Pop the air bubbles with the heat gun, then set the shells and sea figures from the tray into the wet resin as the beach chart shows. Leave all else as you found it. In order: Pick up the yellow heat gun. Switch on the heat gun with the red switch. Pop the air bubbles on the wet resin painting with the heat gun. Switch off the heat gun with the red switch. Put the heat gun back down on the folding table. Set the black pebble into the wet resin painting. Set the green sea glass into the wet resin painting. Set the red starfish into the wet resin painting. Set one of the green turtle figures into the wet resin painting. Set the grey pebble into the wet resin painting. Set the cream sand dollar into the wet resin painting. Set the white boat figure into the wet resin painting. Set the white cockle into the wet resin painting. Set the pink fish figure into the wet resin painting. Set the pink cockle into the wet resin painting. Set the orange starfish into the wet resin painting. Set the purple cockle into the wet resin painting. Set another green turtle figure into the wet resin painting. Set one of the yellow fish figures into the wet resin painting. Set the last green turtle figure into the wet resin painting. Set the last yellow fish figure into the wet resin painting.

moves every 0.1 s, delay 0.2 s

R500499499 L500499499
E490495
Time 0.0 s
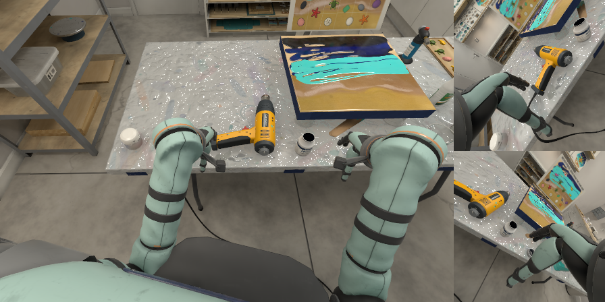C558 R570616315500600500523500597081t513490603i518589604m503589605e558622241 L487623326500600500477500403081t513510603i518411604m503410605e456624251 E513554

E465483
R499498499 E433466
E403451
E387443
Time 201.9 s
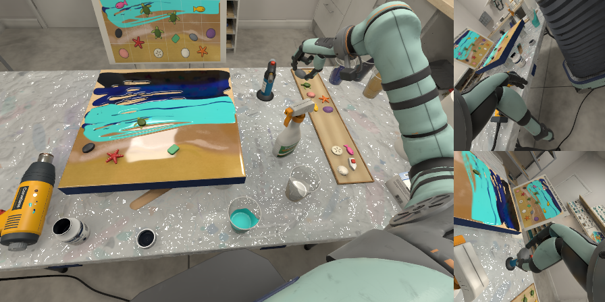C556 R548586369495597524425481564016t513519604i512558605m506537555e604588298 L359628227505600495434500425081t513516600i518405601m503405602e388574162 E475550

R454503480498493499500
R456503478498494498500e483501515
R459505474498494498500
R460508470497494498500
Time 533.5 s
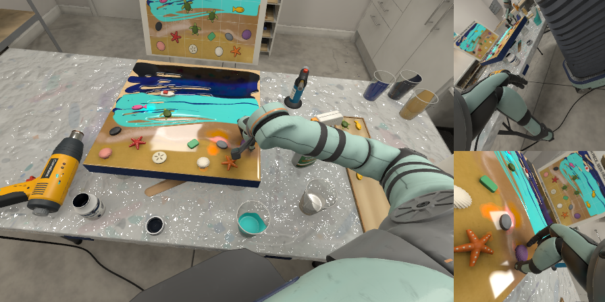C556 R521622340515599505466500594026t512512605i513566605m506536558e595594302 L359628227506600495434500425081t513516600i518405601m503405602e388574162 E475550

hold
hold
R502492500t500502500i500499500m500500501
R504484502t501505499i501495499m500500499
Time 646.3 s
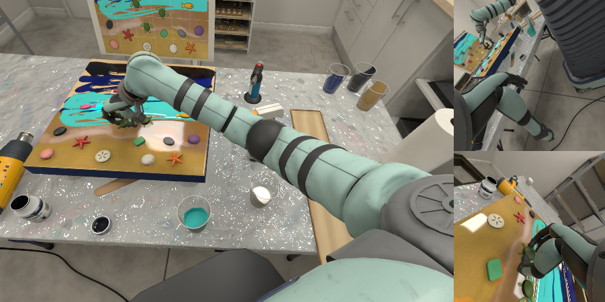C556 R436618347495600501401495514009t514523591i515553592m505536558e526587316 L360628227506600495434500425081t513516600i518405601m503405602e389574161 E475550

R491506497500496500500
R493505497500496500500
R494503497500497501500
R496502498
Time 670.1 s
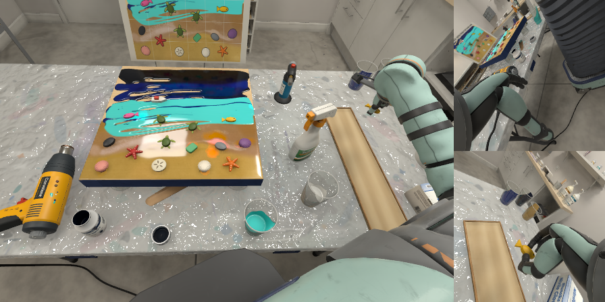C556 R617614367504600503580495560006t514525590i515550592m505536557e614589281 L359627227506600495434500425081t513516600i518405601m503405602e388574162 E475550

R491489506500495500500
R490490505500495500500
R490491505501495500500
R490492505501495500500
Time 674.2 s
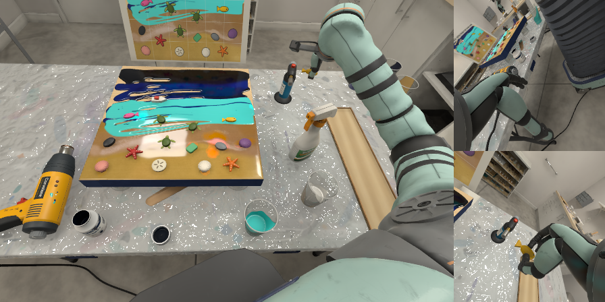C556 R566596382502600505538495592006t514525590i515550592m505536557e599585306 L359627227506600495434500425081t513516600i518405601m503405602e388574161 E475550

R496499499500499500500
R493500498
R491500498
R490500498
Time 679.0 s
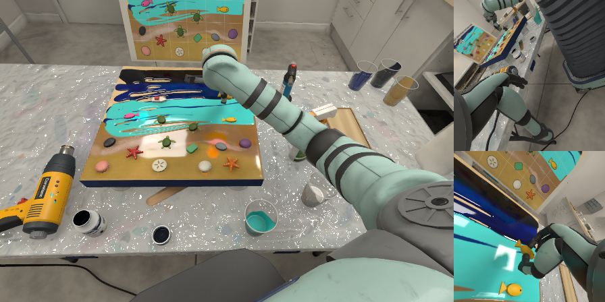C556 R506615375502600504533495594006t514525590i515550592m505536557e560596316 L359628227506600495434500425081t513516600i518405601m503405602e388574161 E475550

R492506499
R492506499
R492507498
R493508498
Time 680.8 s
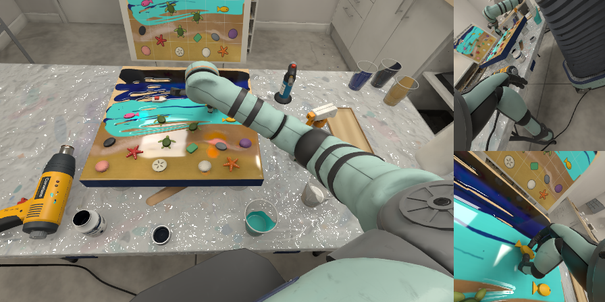C556 R497623374502600504533495594006t514525590i515550592m505536557e554596316 L359628227506600495434500425081t513516600i518405601m503405602e388574161 E475550

R501500500501500500500
hold
hold
R501499500
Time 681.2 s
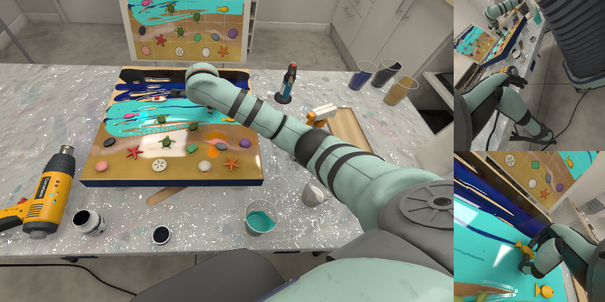C556 R497625374502600505533495594006t514525590i515550592m505536557e554596316 L359628227506600495434500425081t513516600i518405601m503405602e388574161 E475550

hold
Ri500498499
Rt500500501i500499500
Rt500499500i500501500
Rt500498500i500502500
Rt500497499i500503499
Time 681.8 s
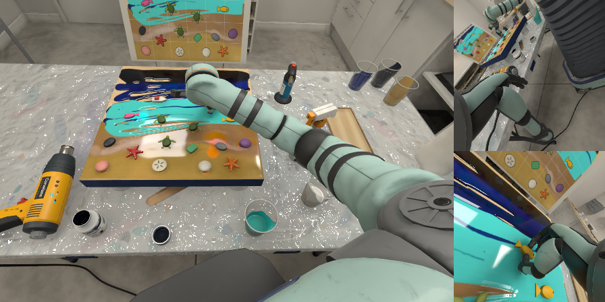C556 R497625374502600505533494594006t514525591i515551592m505536557e554596316 L359628227506600495434500425081t513516600i518405601m503405602e388574161 E475550

Rt500497500i500503500
Rt499494500i499508500m500500502
Rt500497500m500500504
Rt500498500m500500504
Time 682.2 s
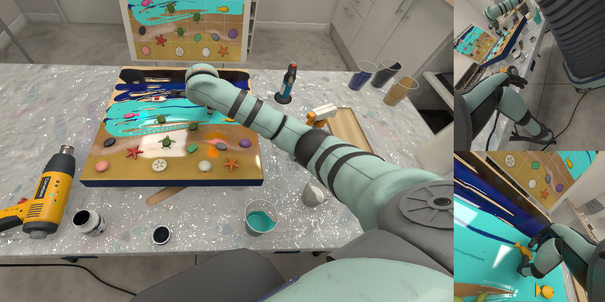C556 R497625374502600505533494594013t514520590i515555592m505536557e554596316 L359628227506600495434500425081t513516600i518405601m503405602e388574161 E475550

hold
Rm500500502
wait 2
R501490499
R503480499
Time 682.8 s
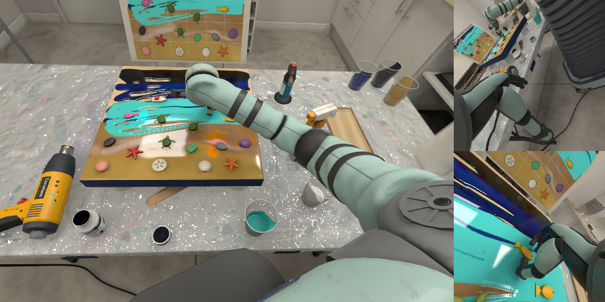C556 R497625374502600505533494594017t514518590i514560592m505536562e554596316 L359628227506600495434500425081t513516600i518405601m503405602e388574161 E475550

R511472500499497500500
R521467501498493500500e519491506
R530466501498490501500
R536468501498489501500
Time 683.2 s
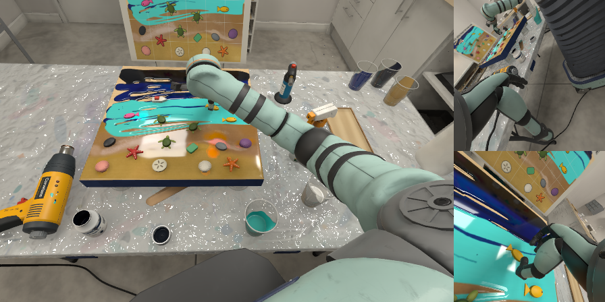C556 R500615374502600504530495595017t514518590i514560592m505536562e558594317 L360628227506600495434500425081t513516600i518405601m503405602e389574161 E475550

R541471502498488500500
R544475503498487500500
R544479503498488500500
R545483503498489500500
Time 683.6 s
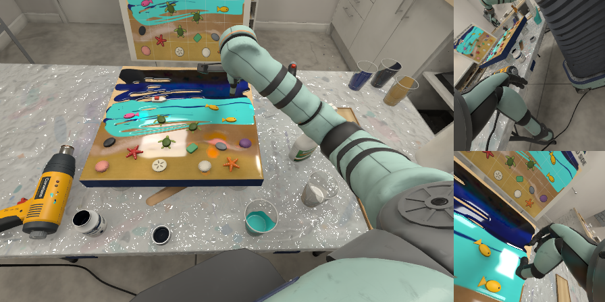C556 R514604375500600502515498599017t514518590i514560592m505536562e570591318 L359628227506600495434500425081t513516600i518405601m503405602e388574161 E475550

R547487503499489500500
R548490502500490500500
R548490502500491500500
R549490502500490500500e528495481
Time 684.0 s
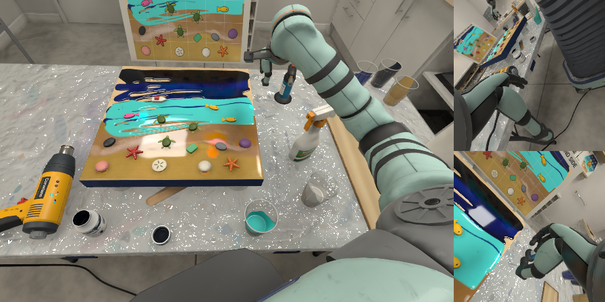C556 R533596376500600500497500600017t514518590i514560592m505536562e588586313 L359628227506600495434500425081t513516600i518405601m503405602e388574161 E475550

R549491501500490500500
R549492498500490499500
R548495494500490499500e521499479
R547499490500490500500
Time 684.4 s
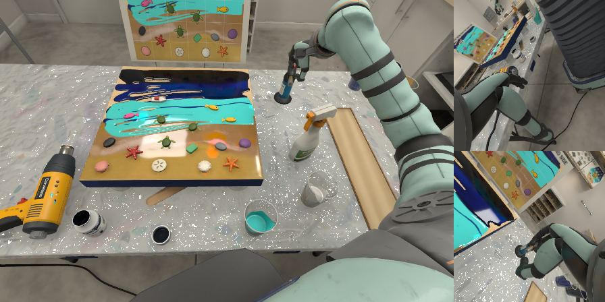C556 R557592377499600501479499598017t514518590i514560592m505536562e604583302 L359628227506600495434500425081t513516600i518405601m503405602e388574162 E475550

R546502485499491500500
R545504482499491499500e513506474
R543506480500491499500
R542507479500491499500
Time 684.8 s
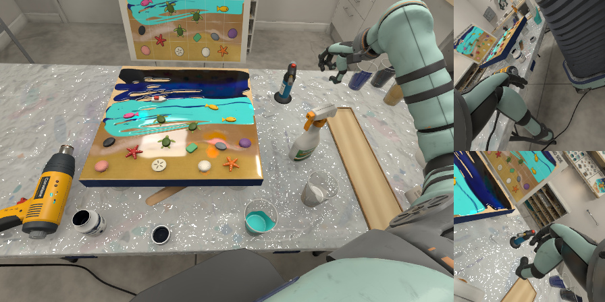C556 R578592372499600500465499594017t514518590i514560592m505536562e612585290 L359627227506600495434500425081t513516600i518405601m503405602e388574161 E475550

R543508478499491499500e509506477
R543508477499491499500
R539510474499491500500
R535512471499491500500e505507476
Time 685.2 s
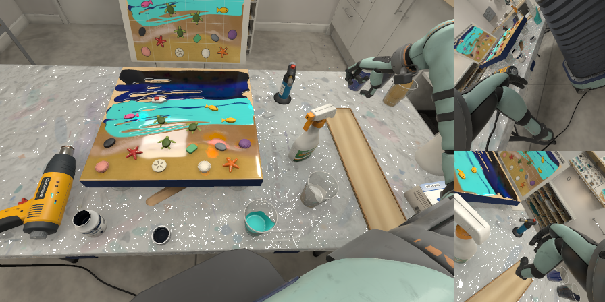C556 R594595364500600501453499588017t514518590i514560592m505536562e615587282 L359628227506600495434500425081t513516600i518405601m503405602e388574162 E475550

R528514465500491500500
R520515460500492500500
R511516456500494501500e498514462
R505518454500494501500
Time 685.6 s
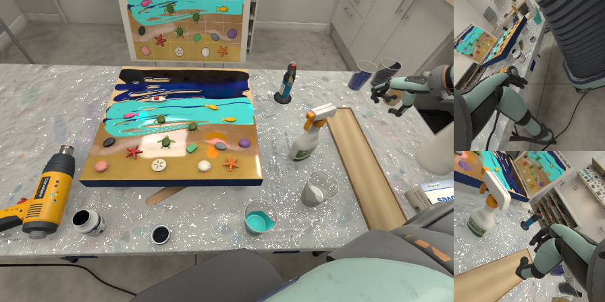C556 R610600351499600502441498581017t514518590i514560592m505536562e617590270 L359627227506600495434500425081t513516600i518405601m503405602e388574162 E475550

R503518453500494501500
R502518454500495502500e489513459
R502519454500495502500
R502520455500495502500
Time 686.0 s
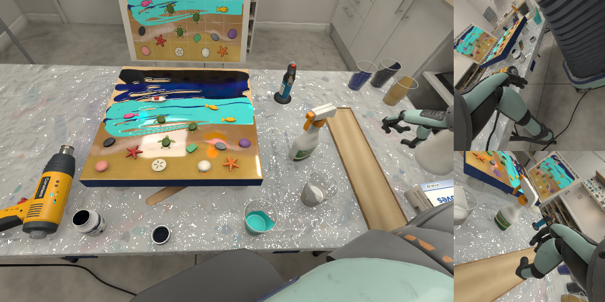C556 R614609329497600504434495575017t514518590i514560592m505536562e613598247 L359628227505600495434500425081t513516600i518405601m503405602e388574162 E475550

R502519456500495502500e483509463
R502518456500495502500
R501517456500495502500
R500517457500496502500e479503467
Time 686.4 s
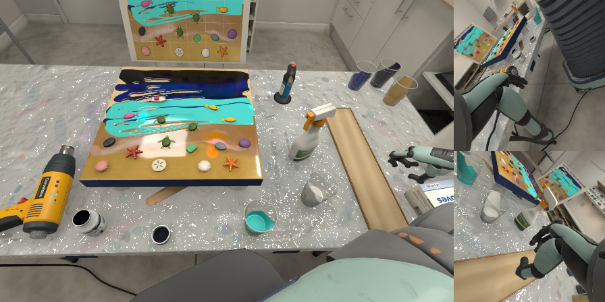C556 R615616312495600506429492570017t514518590i514560592m505536562e608601235 L359628227505600495434500425081t513516600i518405601m503405602e388574162 E475550

R499517456500497501500
R498517455500497501500
R498518455499497502500e475500472
R498519457499498502500
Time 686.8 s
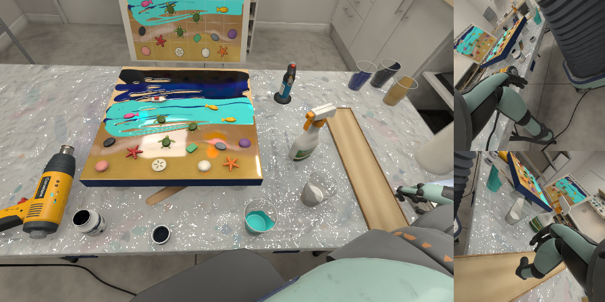C556 R615624290493599508425490566017t514518590i514560592m505536562e596602216 L359628227505600495434500425081t513516600i518405601m503405602e388574162 E475550

R497520460499498501500
R496519464499498501500
R498517474
R500515484
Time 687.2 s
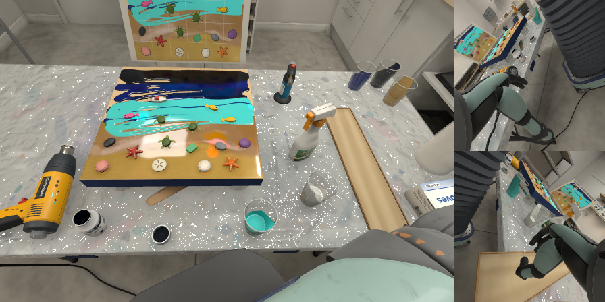C556 R614633271491599508423488563017t514518590i514560592m505536562e585602206 L359628227505600495434500425081t513516600i518405601m503405602e388574162 E475550

R500509493
hold
hold
hold
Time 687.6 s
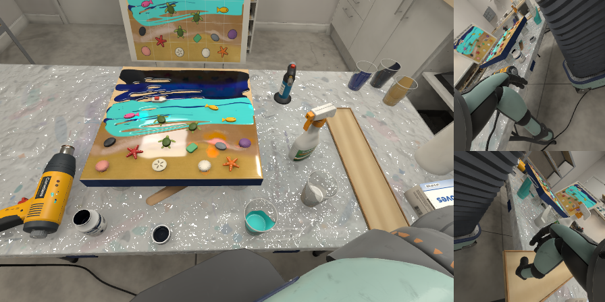C556 R614638265491599508423488563017t514518590i514560592m505536562e582603205 L359628227506600495434500425081t513516600i518405601m503405602e388574162 E475550

hold
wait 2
R501500502
Re499503503
hold
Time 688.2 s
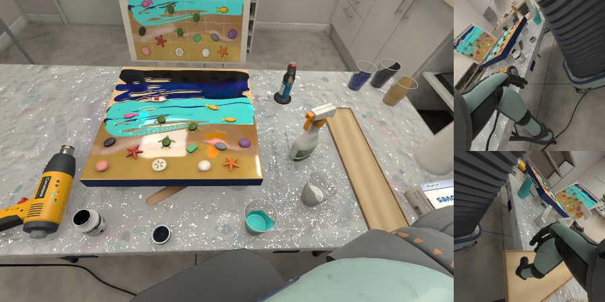C556 R614638265491599508423488563017t514518590i514560592m505536562e582603205 L359628227506600495434500425081t513516600i518405601m503405602e388574162 E475550

hold
hold
R498500500t499494500i499505500
R497502501t499489502i499511502
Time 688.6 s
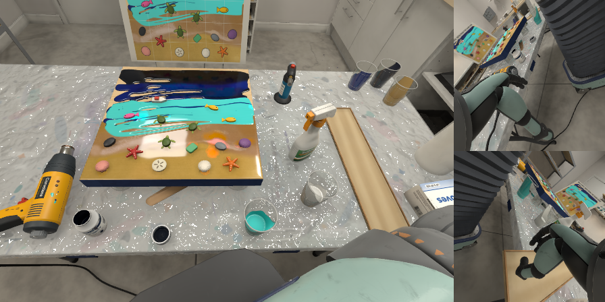C556 R614638265491599508423488563017t514518590i514560592m505536562e582603206 L359628227506600495434500425081t513516600i518405601m503405602e388574162 E475550

R496503501t499485508i499516508
R496503501501500501500t499486512i499517513
R496503502t501484511i500513510
R496504502t502487505i501508504
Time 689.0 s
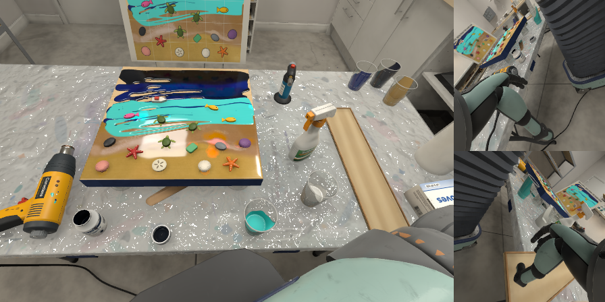C556 R612640265490599508423487563041t513503598i512578601m505536562e580604206 L359628227506600495434500425081t513516600i518405601m503405602e388574162 E475550

R497505501t500492501i501506499
R498505501t499496499
R500505500
R501506500
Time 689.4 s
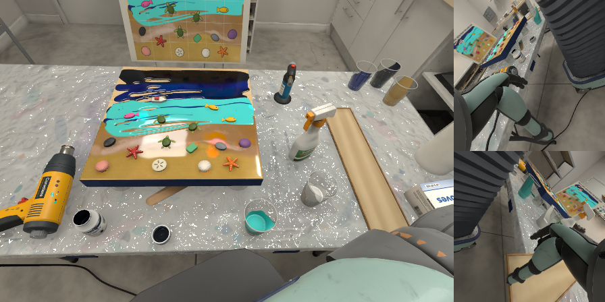C556 R610642266490599509423487563058t513491604i513586605m505536562e578606207 L359628227506600495434500425081t513516600i518405601m503405602e388574162 E475550

R501506500i500503499
R500504501
R500504501e501499498
R501504500
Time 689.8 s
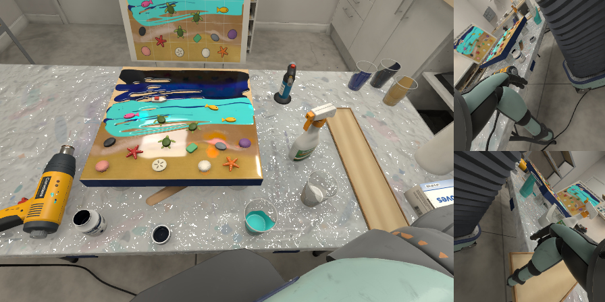C556 R610644266490599509423487563059t513490603i513587605m505536562e577606207 L359628227506600495434500425081t513516600i518405601m503405602e388574162 E475550

R501504500
R501505501
R500505501e500499500
R500504501
